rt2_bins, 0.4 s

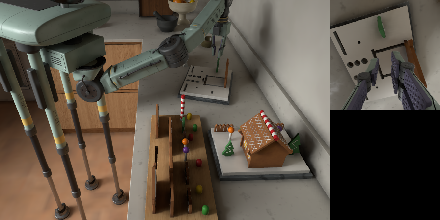R 561 504 157, 2 -2 -100, 100 1 2, 21. Base. Camera 978 -648 682, -43 69 -59, 85 53 0

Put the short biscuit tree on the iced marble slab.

0 138 55 138 130 127 24 210 128 128 128
